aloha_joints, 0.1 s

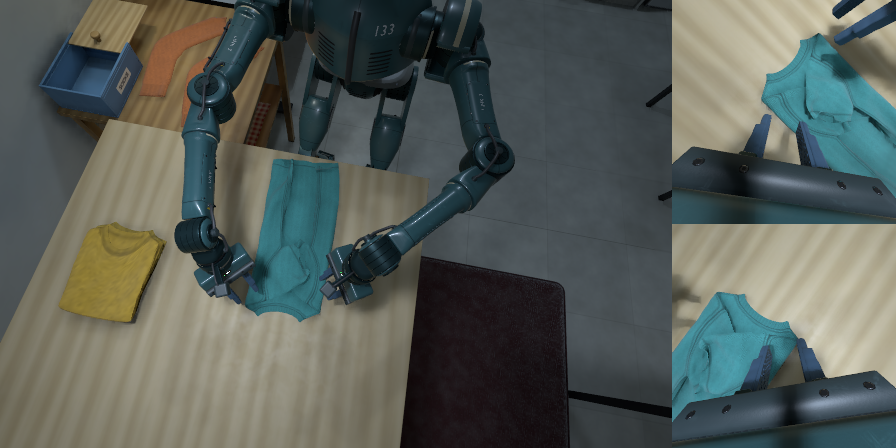R joints 88 7 -91 28 -73 65 -37, 706 -86 65, 28 37 -88, 80 -59 0, 36. L joints 88 24 -87 61 -83 67 -16, 642 95 83, 24 -37 -90, -78 -62 5, 36. Torso joints 264. Base. Camera 774 118 884, -33 -6 -94, -28 96 4
[1.544, 0.418, -1.512, 1.062, -1.446, 1.177, -0.276, 0.33, 1.543, 0.127, -1.592, 0.480, -1.278, 1.133, -0.650, 0.32, 0.264, 0.000, 0.000, 0.000]

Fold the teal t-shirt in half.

[1.529, 0.340, -1.505, 0.925, -1.441, 1.172, -0.387, 0.33, 1.542, 0.126, -1.591, 0.479, -1.277, 1.134, -0.655, 0.32, 0.263, 0.000, 0.000, 0.000]
